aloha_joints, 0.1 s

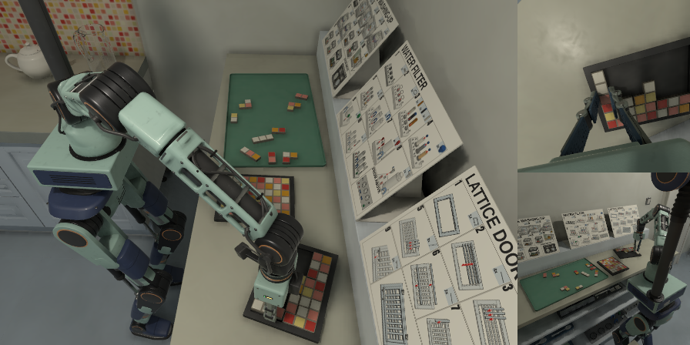R joints 47 57 20 70 -20 56 -9, 532 -366 43, 0 0 -100, 28 96 0, 24. Torso joints 403. Base. Camera 515 -697 835, -4 69 -73, 100 7 1
[0.824, 1.003, 0.346, 1.225, -0.353, 0.969, -0.149, 0.17, 0.403, 0.000, 0.000, 0.000]

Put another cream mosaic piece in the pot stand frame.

[0.825, 1.003, 0.344, 1.231, -0.354, 0.963, -0.148, 0.13, 0.403, 0.000, 0.000, 0.000]
